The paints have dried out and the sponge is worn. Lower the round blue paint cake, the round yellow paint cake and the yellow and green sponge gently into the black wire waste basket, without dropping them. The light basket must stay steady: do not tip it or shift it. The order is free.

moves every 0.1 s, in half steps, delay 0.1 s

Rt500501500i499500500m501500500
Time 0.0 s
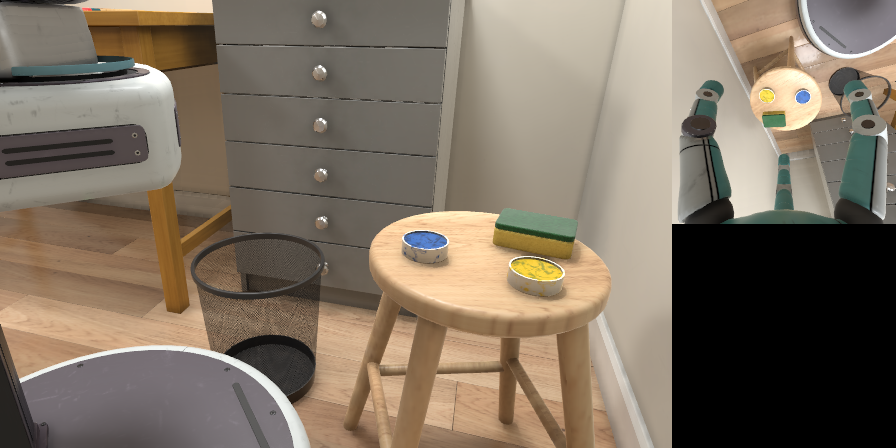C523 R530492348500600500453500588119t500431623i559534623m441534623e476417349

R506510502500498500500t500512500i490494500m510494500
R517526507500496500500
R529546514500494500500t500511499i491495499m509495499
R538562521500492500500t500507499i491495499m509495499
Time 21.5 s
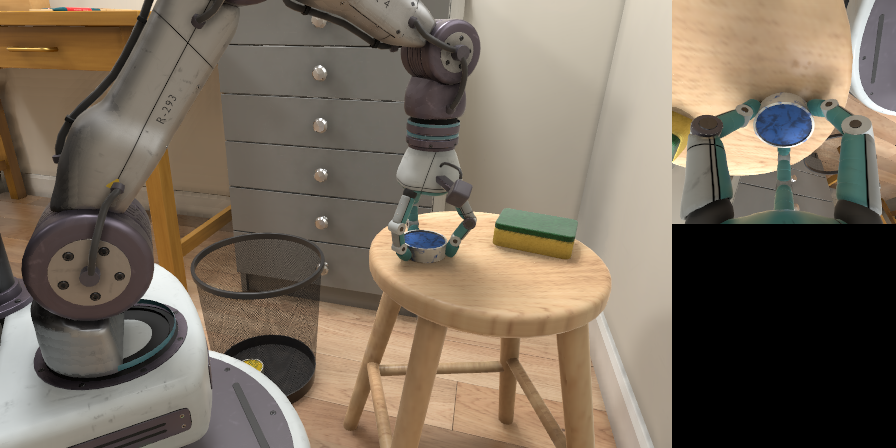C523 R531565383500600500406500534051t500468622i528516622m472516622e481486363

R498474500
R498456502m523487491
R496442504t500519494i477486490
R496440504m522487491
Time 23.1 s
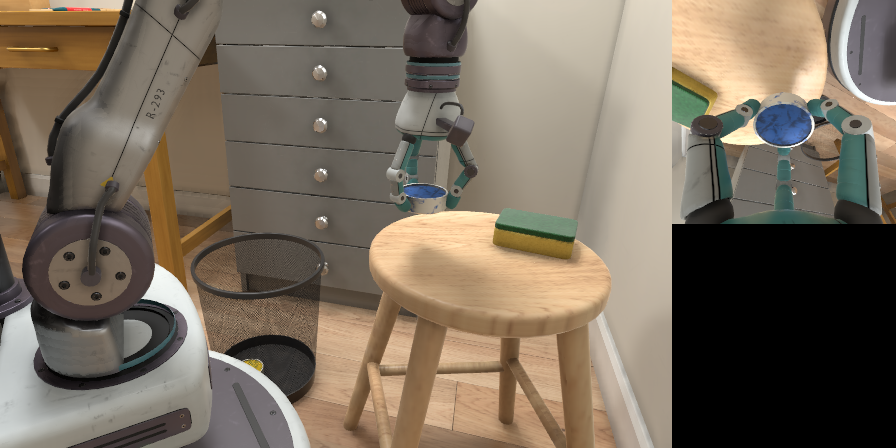C523 R530549384500600500406500534051t500467623i528516622m472516623e477484362

hold
R498498502500502500500
R487498515500508500500
R471498532500516500500
R454498552500526500500
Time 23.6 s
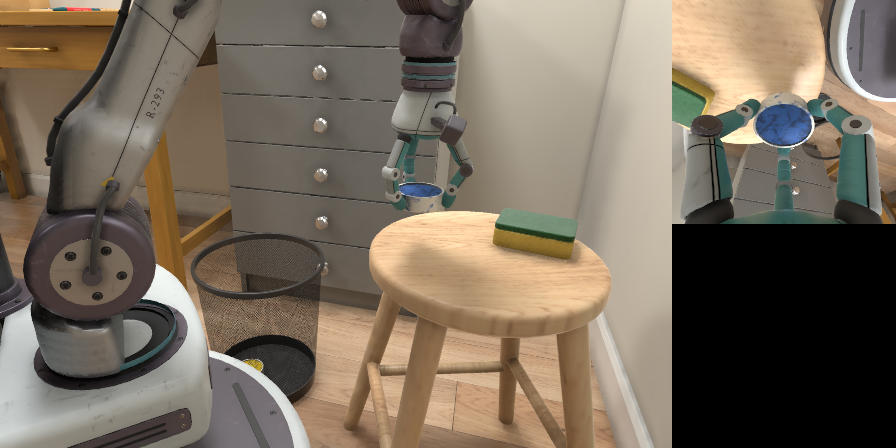C523 R527549387500600500408500540051t500467623i528516622m472516623e476484363

R442498570500532500500
R436496579500536500500
R431496581500538500500
R429498581500540500500
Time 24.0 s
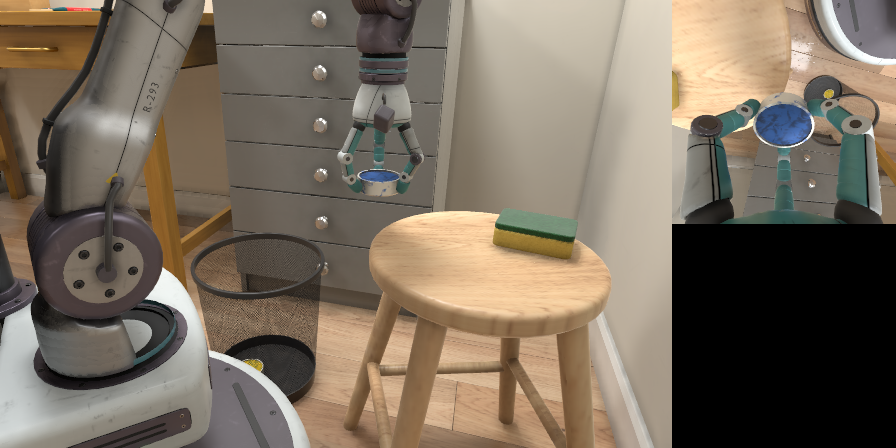C523 R514549403500600500421500561051t500467623i528516622m472516623e470482368

R429498581500540500500
R429500581500540500500
R431502581500540500500
R433512581500538500500
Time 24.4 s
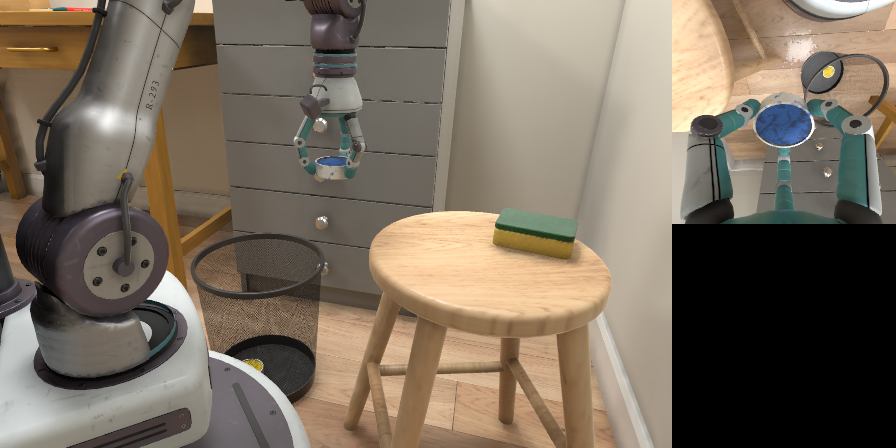C523 R501549418500600500439500579051t500467623i528516622m472516623e466483373

R436524579502538500500
R438538575502540500500
R442552570502540500500
R447566562502540500500
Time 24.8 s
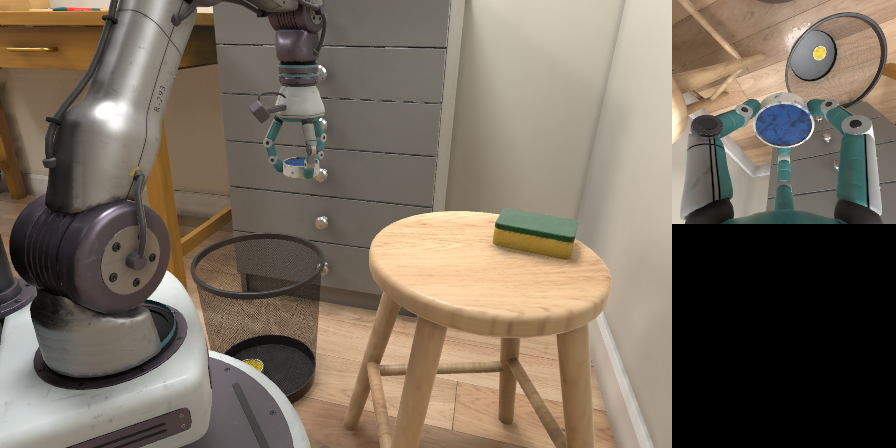C523 R486557436500600499466500594051t500467623i528516622m472516623e463487385

R452578554502538500500
R458588545500538500500
R467594537500540500500
R473598532502540500500
